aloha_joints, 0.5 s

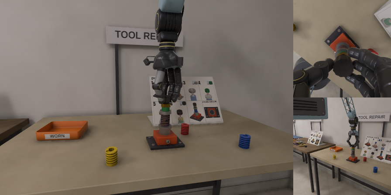R joints -37 63 -11 88 19 30 46, 690 363 1019, 0 0 -100, 87 -49 1, 37, tips 0 -29 176, 30 19 176, 0 32 179, -30 18 176. Torso joints 848. Camera 90 371 1124, 98 11 -18, 11 -99 1
[-0.652, 1.107, -0.188, 1.535, 0.329, 0.528, 0.798, 0.24, 0.000, -0.029, 0.176, 0.030, 0.019, 0.176, 0.000, 0.032, 0.179, -0.030, 0.018, 0.176, 0.848]

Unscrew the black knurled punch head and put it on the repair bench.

[-0.486, 1.095, 0.047, 1.539, -0.090, 0.505, -0.022, 0.15, 0.000, -0.015, 0.171, 0.030, 0.018, 0.176, 0.000, 0.019, 0.176, -0.030, 0.018, 0.176, 0.848]
